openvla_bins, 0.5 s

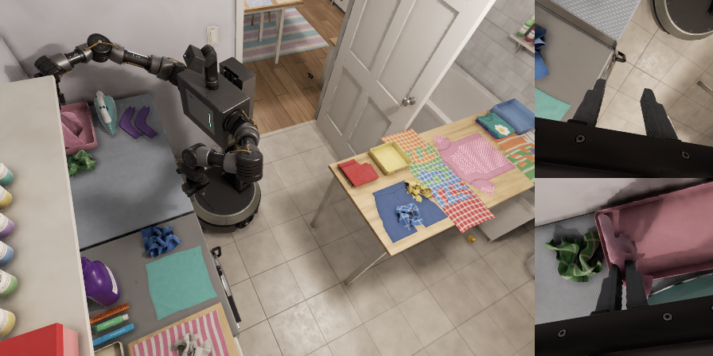R -1039 -318 1503, -28 61 74, -42 -77 47, 7. L -324 83 1404, -9 56 83, 73 -52 43, 44. Base. Camera 2238, 9 -56 -83

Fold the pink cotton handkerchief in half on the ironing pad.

129 126 126 128 128 128 15 128 128 128 128 128 128 103 128 128 128
